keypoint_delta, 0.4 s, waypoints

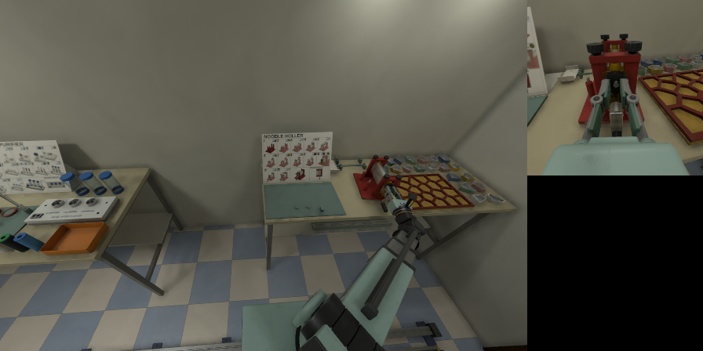R 652 680 603, 13 0 99, 99 0 -13, 16. Base. Camera 791, 0 69 72, 100 0 0

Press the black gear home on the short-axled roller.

R502500514505500499496500500 B500500500
